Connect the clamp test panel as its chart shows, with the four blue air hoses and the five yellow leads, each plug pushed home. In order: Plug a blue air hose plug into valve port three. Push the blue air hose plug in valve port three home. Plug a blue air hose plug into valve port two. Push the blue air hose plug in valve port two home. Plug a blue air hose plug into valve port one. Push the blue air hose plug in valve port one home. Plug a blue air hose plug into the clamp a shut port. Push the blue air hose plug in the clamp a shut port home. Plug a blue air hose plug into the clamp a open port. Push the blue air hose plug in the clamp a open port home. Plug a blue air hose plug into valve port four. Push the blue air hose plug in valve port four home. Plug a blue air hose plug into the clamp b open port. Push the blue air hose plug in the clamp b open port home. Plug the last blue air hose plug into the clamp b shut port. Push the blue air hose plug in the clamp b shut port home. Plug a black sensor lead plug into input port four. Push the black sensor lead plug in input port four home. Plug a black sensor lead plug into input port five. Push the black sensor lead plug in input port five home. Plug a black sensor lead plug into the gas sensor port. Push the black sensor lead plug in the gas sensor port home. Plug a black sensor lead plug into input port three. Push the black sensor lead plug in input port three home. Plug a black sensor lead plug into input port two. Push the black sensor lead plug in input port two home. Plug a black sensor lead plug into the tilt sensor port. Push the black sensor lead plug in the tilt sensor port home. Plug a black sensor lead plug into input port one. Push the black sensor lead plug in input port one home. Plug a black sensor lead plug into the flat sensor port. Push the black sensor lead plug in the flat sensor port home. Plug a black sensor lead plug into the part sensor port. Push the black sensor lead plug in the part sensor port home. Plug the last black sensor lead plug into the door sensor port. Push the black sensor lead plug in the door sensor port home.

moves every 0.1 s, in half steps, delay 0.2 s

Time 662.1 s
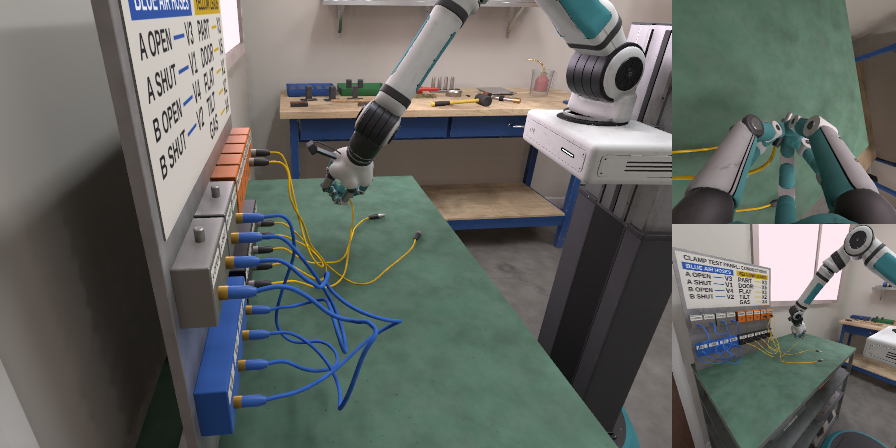C527 R507604487469579553586499550004t500492643i509497644m504507643r496514645l489491645e586477475

R545452450494468499500l521513484
R539448446493468501500
R536446442494466502500
R530446441494466505500
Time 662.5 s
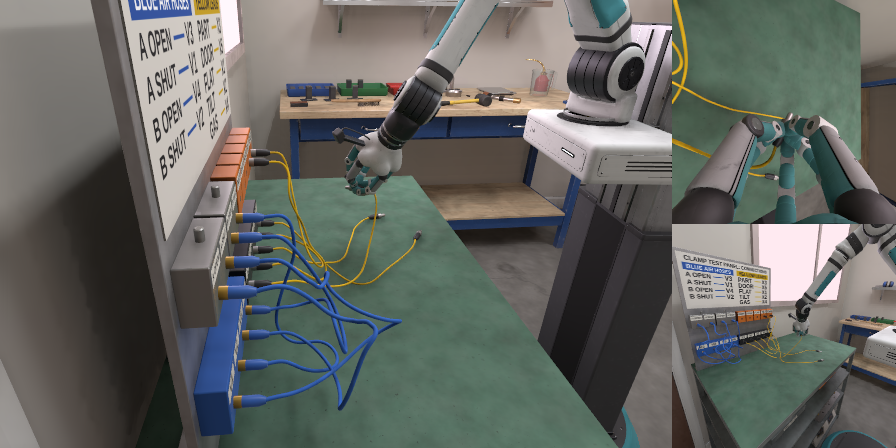C527 R516595477460581543574500568004t500492643i509497644m504507643r496514645l489491645e600465475

R526446439494468505500t500512492
R519446437492468506500
R512448435492468506500
R505450435491470507500
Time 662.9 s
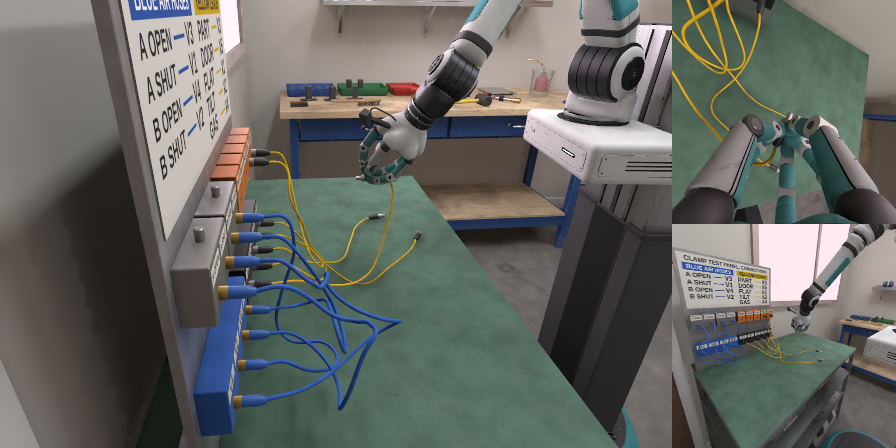C527 R522583463449581528554505584004t500492643i509497644m504506643r496514645l489491645e614456478

R497454434492472509500
R485456435492474509500
R475460436492476509500
R460466442495480509500
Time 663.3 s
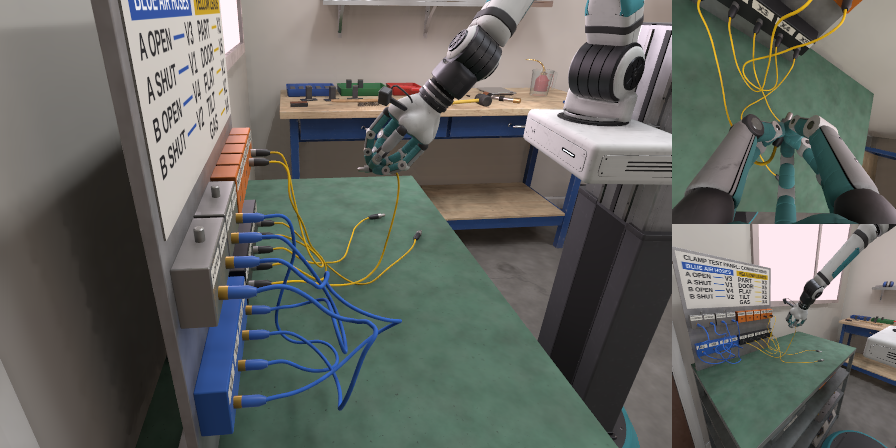C527 R522572446439578509531514594004t500492643i509497644m504507643r496514645l489491645e623452480

R445474449495484509500
R435482457495488509500
R430486463495490507500
R427490465497494505500
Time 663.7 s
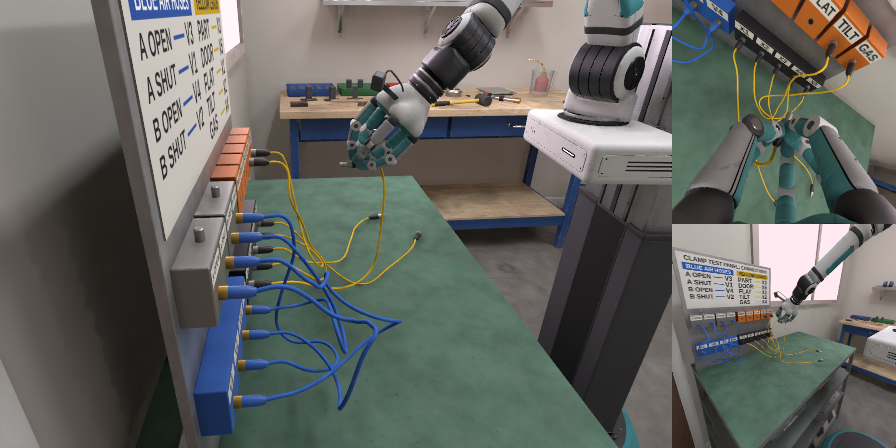C527 R512565433433574496516519597004t500492643i509497644m504507643r496514645l489491645e621453478

R423494469t500510494i483505488m491486489r509480487l518512487
R422498475t500506496i488504492m494491493r505485491l513510491
R424500484t500505498i490503494m495493495r504486493l511509493
R433502492t500506497i489503493m495492494r505485491l512509492
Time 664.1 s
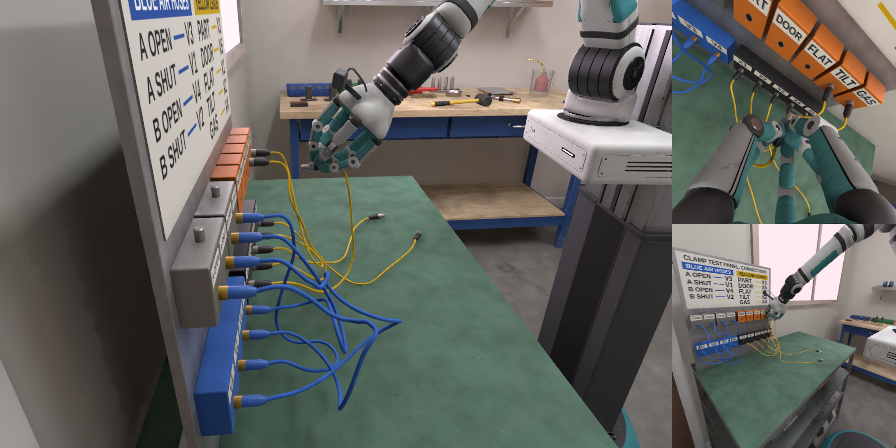C527 R495564424431572493512521597004t500492644i509497644m504507643r496514645l489491645e611459473

R448502495t500507496i488504492m494491493r506484491l513510491
R468502497t500509495i486505491m493489492r507483489l515511489
R486498501t500509494i485505490m492488491r508482488l516511488
R497498502t500510493i484505489m492488490r508481487l517511487
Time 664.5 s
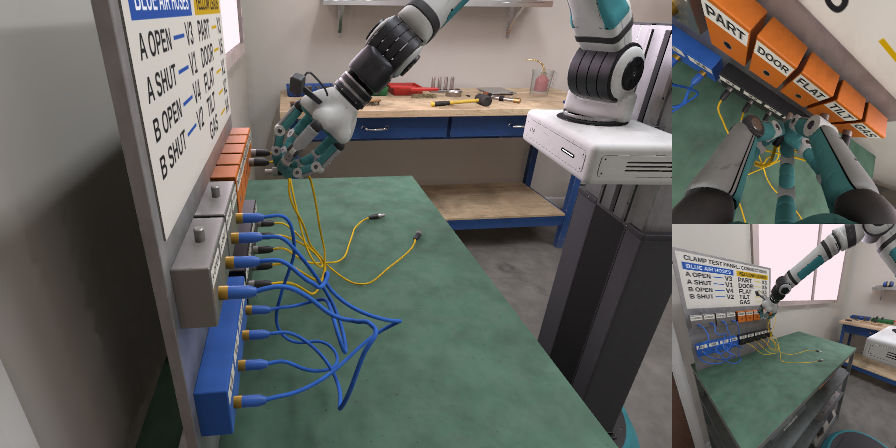C527 R481565422431572493512521597005t500491644i509497644m504507643r496514646l488491646e601466469

R501496502t500510493i483505488m491487489r509480487l518512487
Rt500510494i483505489m491487490
Ri482505488m491486489r509480486
Rt500511494i482506488r509479486l519512487
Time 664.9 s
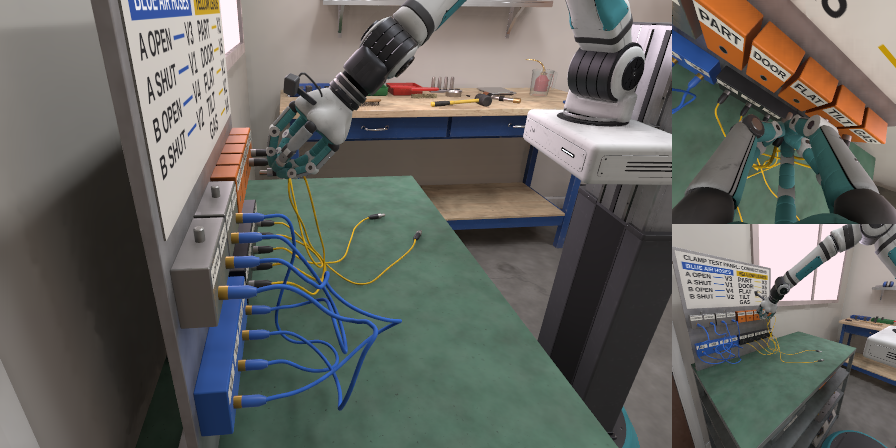C527 R480565422431572493512521597004t500492644i509497644m504507643r496514646l489491645e600467469

hold
Rt500510493i483505488m491487489r509480487l518512487
Rt500509494i484505490m492488491r508481488l516511488
Rt500507495i486504491m493489492r507483490l515510490
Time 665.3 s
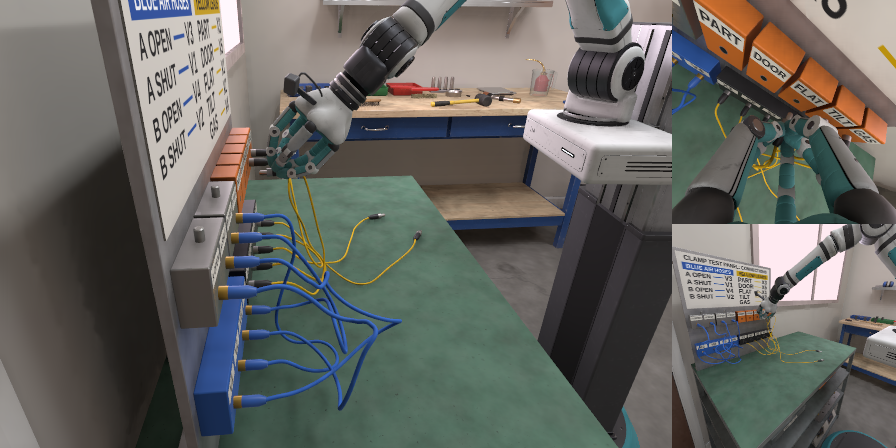C527 R480565422431572493512521597004t500492644i509498644m504507643r496514646l489491646e600467469

R497498502i487504492m494491493r506484491l513510491
R488498501t500506496
R483498501
R484498500499502498500t500507496
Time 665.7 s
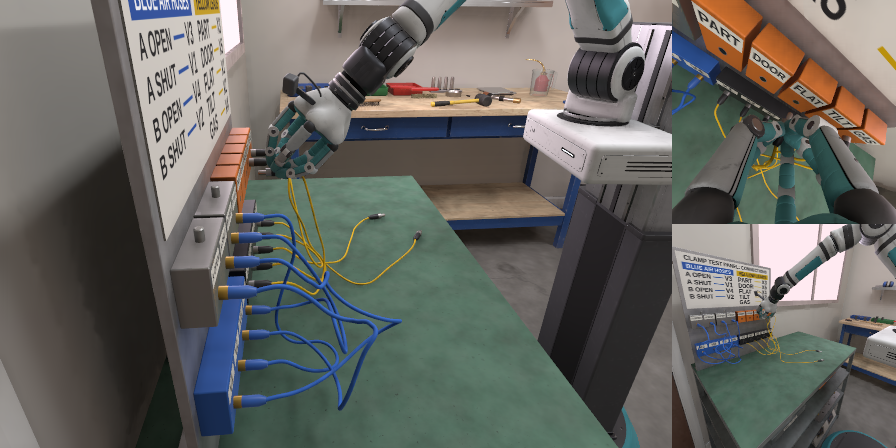C527 R480565422431572493512521597004t500492644i509497645m504507644r496514646l489491646e600468469

R488498501
R491496502
R494496502
R497498500
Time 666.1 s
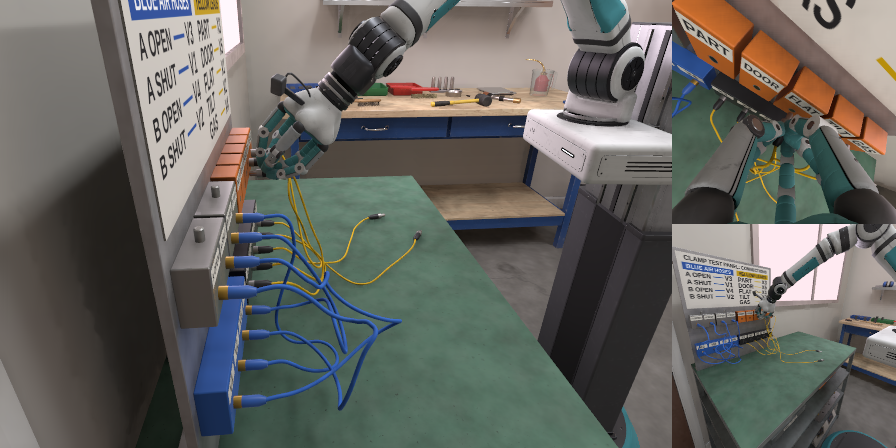C527 R476566421432573493513522597005t500492644i509497645m504507644r496514646l489491646e597470468

R498498501
Ri488504492
R500498503m494491494
R498500501t500506496r505484491
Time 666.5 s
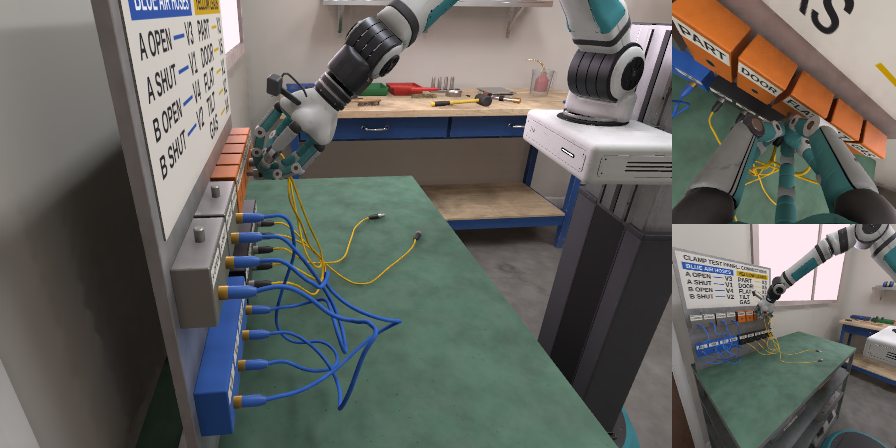C527 R474566421432573493513521597005t500492644i509497645m504507644r496514646l488491646e596471468

hold
R500498503
hold
Rt500507496i487504492m494491493r506484490
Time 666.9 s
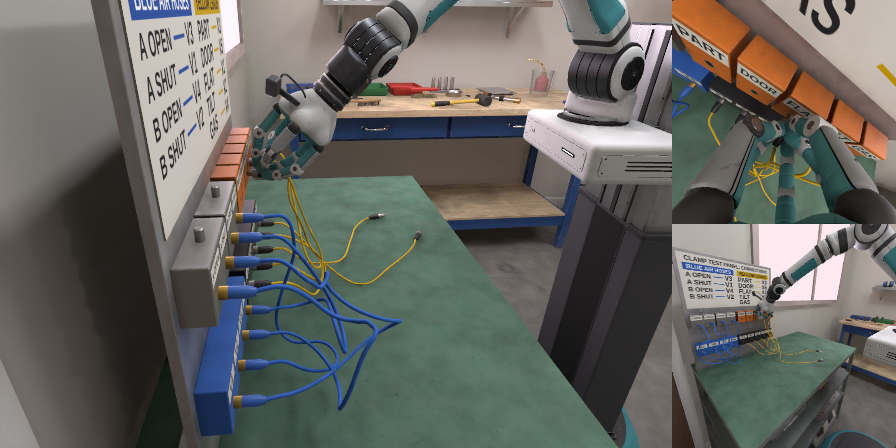C527 R474566421432573493513521597005t500492644i509497645m504507644r495514646l488491646e596471468

hold
Rm494490493
R500496503l514510490
R497496502
R497494502m494491493
hold
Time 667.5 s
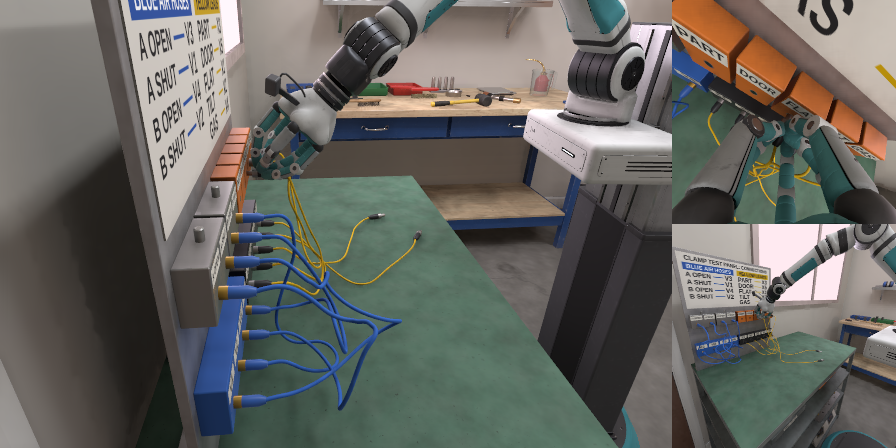C527 R474566421432573493513522597004t500492644i509497645m504506644r495514646l488491646e596471468

R498492501499500506500l514510491
R497494502499500511500
R497496502500502516500t500504498i491503495m497494496r504487494l510508494
R500496503499502518500t500503499i493502496m498496498r502489495l508508495
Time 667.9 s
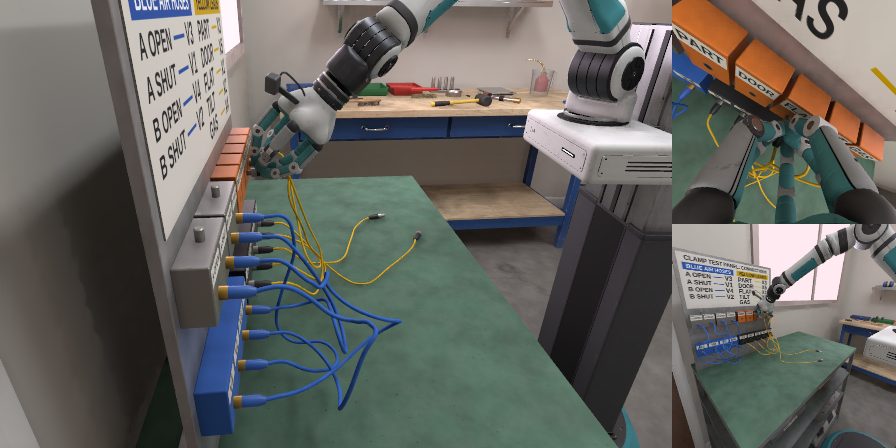C527 R473565421430571493513522597004t500492644i509497645m504506644r495514646l488491646e596471468

R501496502498500520500t500503498m498496497
R501500502498500520500t500505497i491503494m497494496r504487493l510508493
R501500502498500520500t500497502i501499501m504503503r499495500l502504500
R501500502497500522500m504503503r499494500l502505500
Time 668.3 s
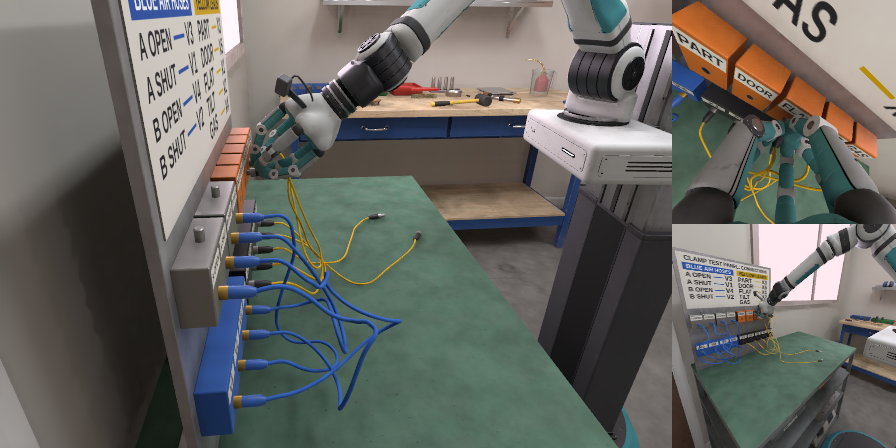C527 R473565421422562493510524596005t500491645i510497645m503507644r495515647l487491646e597470468

R501500502497500522500l502506500
R503502500497498515500r499491498l504507499
Rr499491497l504508498
R500498503500500503500r499490497l505509498
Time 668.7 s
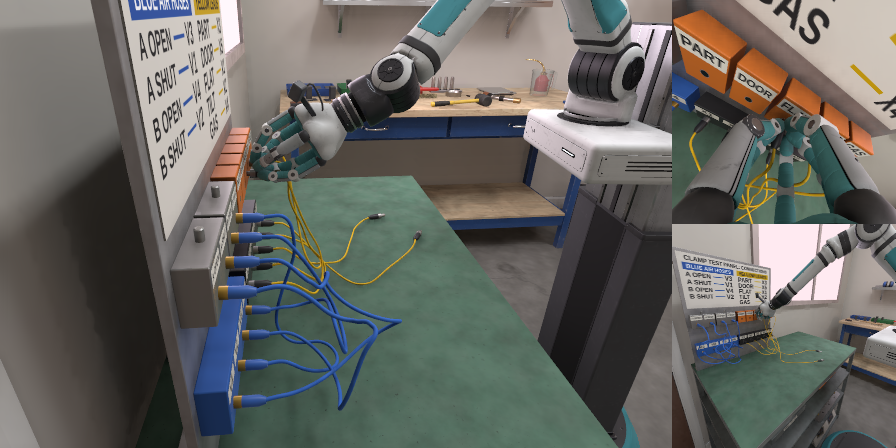C527 R473565421414550492507527596010t500489647i512496647m507509646r493515649l486491648e597471467

Rr499489496l505510497
Rr499488496l506511496
Rr499487495l506511495
R498498501l506512495
Rr499486494l506513494
R497496502r499485494l507513494
Rr498484494l507514494
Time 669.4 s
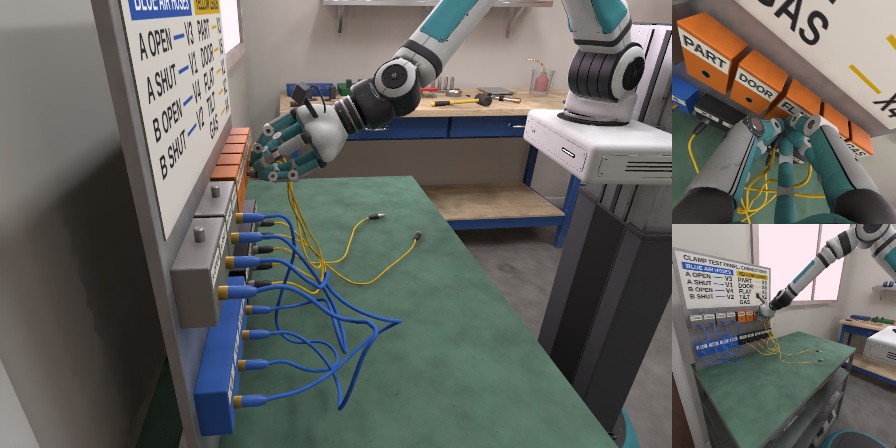C527 R473565421413548491506528596010t500488647i512496647m507509646r493514648l486492648e597471466

Rr498484493l508515493
Rr499483493l508516493
Rr499482493
Rr499482492l509517492
Rr498481492
Rr498480491l510518491
Rt500498500i501500500m501501500l509518491
R496494501t500497500i502499500m502503500r496482491l507518491
R496490501t500498500i500500499m501501500r497480490l508519490
R496486501t500496500i503499500m502504500r494483490l505518491
R494486499t500499500i501500500m501501500r496481490l507519490
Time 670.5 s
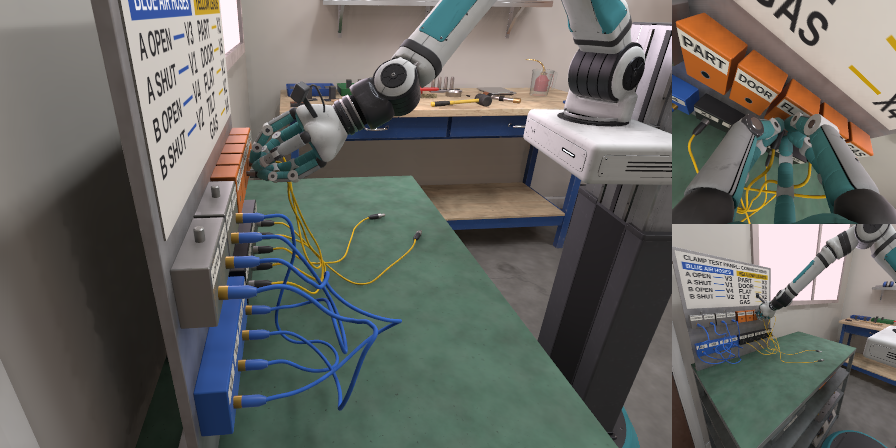C527 R473565421413548491506528596011t500487647i513496647m508510646r493514648l486493648e597471466

R494486502t500496500i505499500m502504500r494483490l505518491
R494488502t500498500i502499500m501502500r496481490l508517491
R497490502t500495500i505498500m503504500r495483490l505516491
Rt500493500i507498500m504506500r494486491l503514491
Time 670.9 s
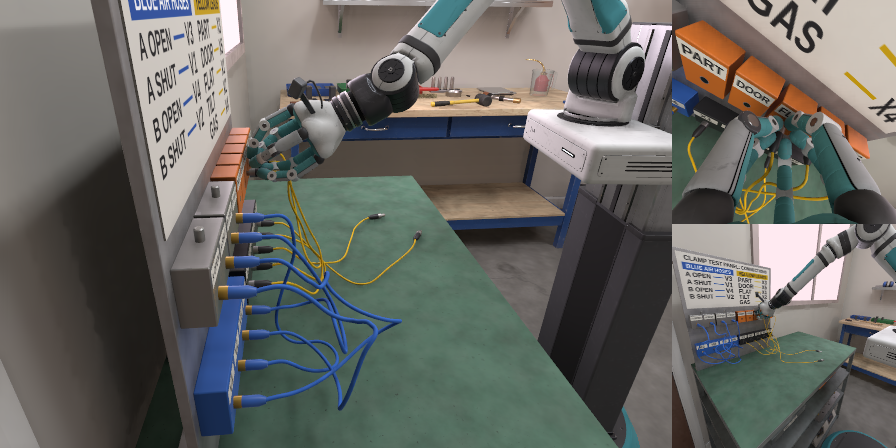C527 R472563421413548491506528596018t500484647i515495646m509513646r489516647l481495647e597470467

Rt500491500i508497500m505507500r493488491l501513491
Rt500494500i507498501r494489493l501512493
Ri508497502
Rt500498500i511497503m502502501r496490495l503510495
